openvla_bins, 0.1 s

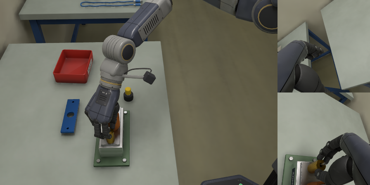R -86 109 792, 0 70 72, -43 65 -63, 16, tips 16 30 124, 24 61 125, 7 61 125, -10 43 56, -22 41 51. L 119 284 399, 1 70 71, 98 -13 12, 96, tips 15 12 123, 21 -106 124, 4 -106 125, -13 -107 122, -28 -104 102. Base. Camera 760, -1 -70 -71

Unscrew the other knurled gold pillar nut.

128 128 128 128 107 107 3 128 128 128 128 128 128 128 128 128 128 128 128 128 128 128 128 128 128 128 128 128 255 128 128 128 128 128 128 128 128 128 128 128 128 128 128 128 128 128 128
